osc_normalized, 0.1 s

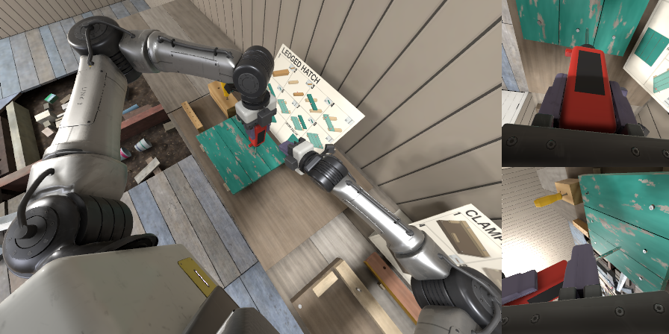R 487 132 218, 24 85 -47, -13 -45 -88, 0. L 438 215 290, -3 -13 -99, 96 -26 0, 42. Base. Head 41 68. Camera 203 37 709, 28 25 -93, 66 -75 0

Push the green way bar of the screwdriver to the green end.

[-0.002, -0.064, -0.014, -0.019, 0.056, -0.073, 1.00, -0.027, 0.122, -0.013, 0.000, 0.000, 0.000, 0.35, 0.000, 0.000, 0.000, 0.000, 0.000]
